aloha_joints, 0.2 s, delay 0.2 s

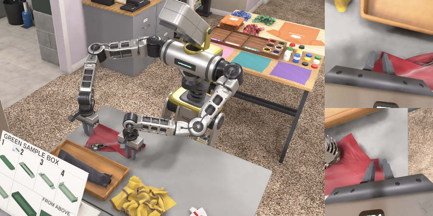R joints 78 54 -99 88 -97 71 -150, 467 -315 835, -1 0 -100, 8 -100 0, 22. L joints 54 -2 -62 66 45 -98 61, 467 -39 835, 0 0 -100, 8 -100 0, 22. Torso joints 432. Base. Camera 1328 688 1952, -67 -44 -59, -58 81 5
[0.944, -0.042, -1.081, 1.160, 0.788, -1.706, 1.059, 0.20, 1.356, 0.950, -1.731, 1.529, -1.686, 1.236, -2.610, 0.20, 0.432, 0.000, 0.000, 0.000]

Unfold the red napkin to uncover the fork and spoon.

[0.940, -0.042, -1.082, 1.157, 0.785, -1.700, 1.058, 0.20, 1.352, 0.948, -1.732, 1.524, -1.687, 1.232, -2.610, 0.20, 0.432, 0.000, 0.000, 0.000]
